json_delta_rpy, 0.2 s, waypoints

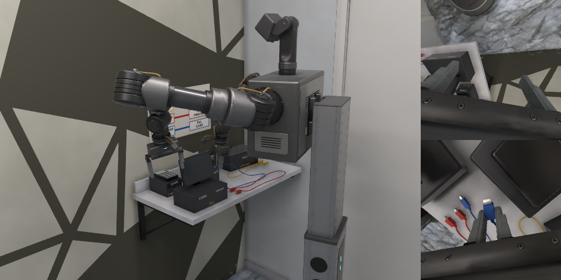R 480 -301 114, 10 -3 -99, 77 -63 10, 16. L 443 214 267, 5 -24 -97, 63 76 -15, 110. Base. Camera -385 1411 784, 45 -85 -27, -89 -46 -3

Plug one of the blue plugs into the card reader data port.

{"right": {"position": {"x": 54.8, "y": 51.1, "z": 60.4}, "rotation": {"roll": 2.5, "pitch": 1.7, "yaw": -26.6}, "grip": 0.00}, "left": {"position": {"x": 0.8, "y": 0.3, "z": -0.5}, "rotation": {"roll": 0.1, "pitch": 0.1, "yaw": 0.8}}}
